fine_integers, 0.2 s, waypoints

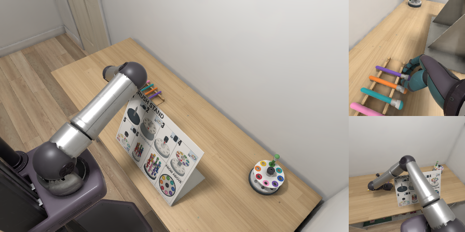R 542 287 868, 48 15 -86, 0 -98 -18, 21, tips 15 29 124, 24 65 125, 6 65 125, -10 40 66, -21 39 59. Base. Camera 114 -480 1836, 39 48 -79, 78 -63 0
54215,28661,86774,-28761,620,-7399,2133,1519,2855,12430,2366,6469,12537,631,6508,12520,-981,3996,6596,-2106,3944,5911,0,0,0

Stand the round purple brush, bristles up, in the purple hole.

54196,28668,86790,-28762,620,-7399,1152,1519,3355,12430,2366,5969,12537,631,6008,12520,-987,3994,6579,-2080,3948,5917,0,7,1
